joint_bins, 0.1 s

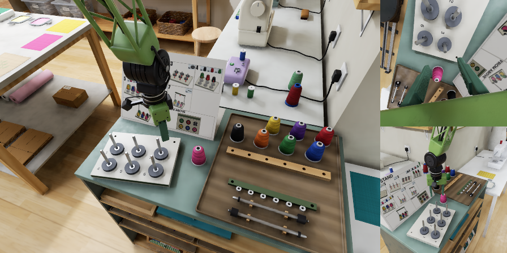R joints -5 48 110 0 22 -133, 818 60 148, 0 0 -100, 67 74 0, 60. Torso joints 855. Camera 435 -260 683, 60 34 -73, 44 -90 -6

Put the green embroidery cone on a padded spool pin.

133 130 123 127 132 131 148 128
